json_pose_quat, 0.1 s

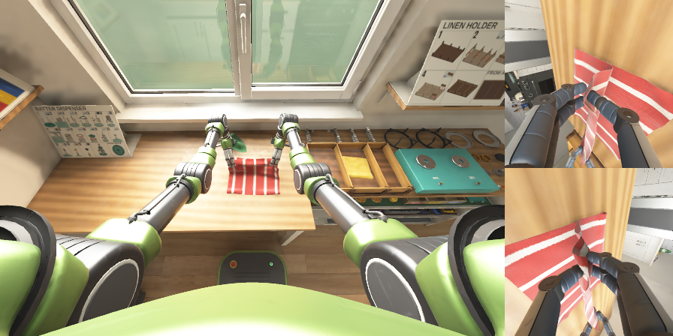R 604 -114 862, -68 25 -69, -71 1 70, 0, tips 0 -3 146, 12 5 146, -12 6 147. L 604 108 861, -69 -24 -69, 71 0 -71, 0, tips 0 5 147, 12 -12 148, -12 -10 149. Base. Head 0 58. Camera 104 0 1625, 53 0 -85, 0 -100 0
{"right": {"position": [0.604, -0.114, 0.862], "rotation": [0.186, 0.613, -0.684, -0.348], "gripper": 0.000, "thumb": [0.000, -0.003, 0.146], "index": [0.012, 0.005, 0.146], "middle": [-0.012, 0.006, 0.147]}, "left": {"position": [0.604, 0.108, 0.861], "rotation": [0.191, -0.617, -0.681, 0.346], "gripper": 0.000, "thumb": [0.000, 0.005, 0.147], "index": [0.012, -0.012, 0.148], "middle": [-0.012, -0.010, 0.149]}, "base": [0.000, 0.000, 0.000], "head": [-0.001, 1.013]}

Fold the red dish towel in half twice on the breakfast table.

{"right": {"position": [0.605, -0.114, 0.837], "thumb": [0.000, 0.027, 0.125], "index": [0.012, -0.020, 0.133], "middle": [-0.012, -0.019, 0.133]}, "left": {"position": [0.605, 0.108, 0.836], "thumb": [0.000, -0.009, 0.139], "index": [0.012, 0.001, 0.143], "middle": [-0.012, 0.004, 0.143]}}
